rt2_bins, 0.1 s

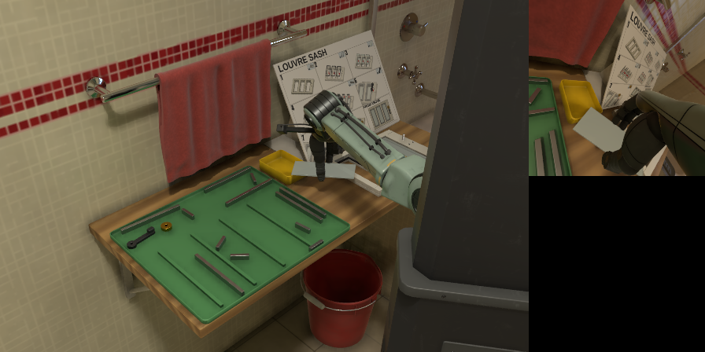R 509 273 75, 5 -6 -100, 100 -3 5, 54, tips 20 19 149, 31 92 150, 8 92 150, -13 51 67. Base. Camera -695 205 832, 82 15 -55, 18 -98 0

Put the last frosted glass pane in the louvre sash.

0 136 120 129 127 127 114 168 128 128 128 128 128 128 128 128 128 128 128 128 128 128 128
